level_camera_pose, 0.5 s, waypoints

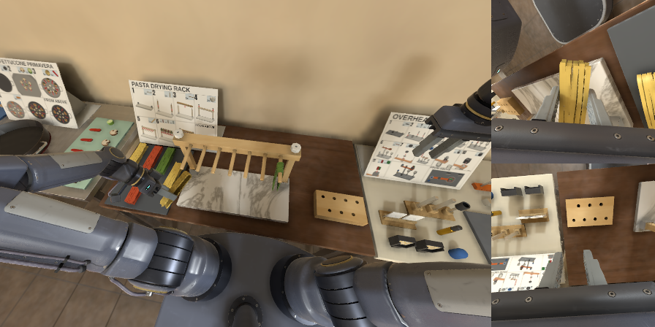R 458 360 276, 0 100 0, -99 0 16, 30. L -276 613 275, 54 84 -8, -60 44 67, 38. Base. Camera 732, 0 83 56, 100 0 0
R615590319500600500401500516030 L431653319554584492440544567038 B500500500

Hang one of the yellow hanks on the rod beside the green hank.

L454650314585550487489542590033
